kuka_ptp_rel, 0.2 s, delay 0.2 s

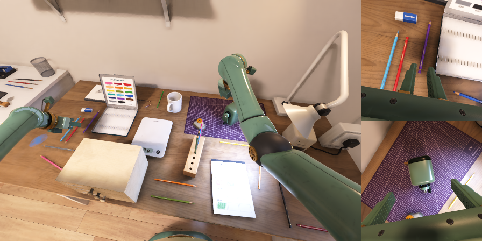R joints 57 -2 -11 59 30 -122 101, 643 -235 169, 22 -29 -93, -80 -60 0, 110. L joints 37 51 -29 63 82 -58 -2, 578 508 75, 54 -8 -84, -15 -99 0, 21. Torso joints 344. Base. Head 0 50. Camera 141 0 626, 64 0 -77, 0 -100 0

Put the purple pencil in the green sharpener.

R: PTP_REL {A1 0.13, A2 0.04, A3 -0.08, A4 -0.33, A5 -0.02, A6 0.25, A7 -0.07}
L: PTP_REL {A1 0.42, A2 -0.49, A3 -0.10, A4 -0.81, A5 -0.16, A6 0.10, A7 -0.39}
L: GRIP(26.0)
